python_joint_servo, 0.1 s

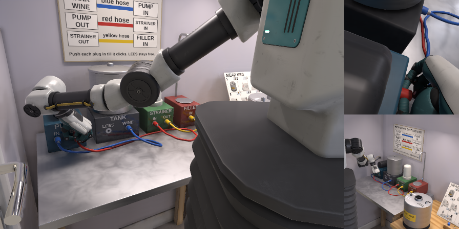R joints 42 15 37 -8 -95 158, 491 -458 37, 30 -14 -94, -93 -27 -26, 2, tips 13 35 104, 18 60 108, 7 45 63, -10 43 56, -22 42 51. Torso joints 430. Base. Camera 234 284 433, -11 -93 -35, -99 9 6
arm.servo_j([0.740, 0.256, 0.641, -0.147, -1.665, 2.762])
arm.gripper.move(0.002)
arm.move_thumb(0.013, 0.035, 0.104)
arm.move_index(0.018, 0.060, 0.108)
arm.move_middle(0.007, 0.045, 0.063)
arm.move_ring(-0.010, 0.043, 0.056)
arm.move_little(-0.022, 0.042, 0.051)
torso.move(0.430)
base.move(0.000, 0.000, 0.000)

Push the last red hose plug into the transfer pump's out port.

arm.servo_j([0.719, 0.257, 0.680, -0.149, -1.678, 2.765])
arm.gripper.move(0.000)
arm.move_thumb(0.019, 0.052, 0.095)
arm.move_index(0.022, 0.040, 0.096)
arm.move_middle(0.007, 0.044, 0.064)
arm.move_ring(-0.011, 0.044, 0.055)
arm.move_little(-0.021, 0.041, 0.051)
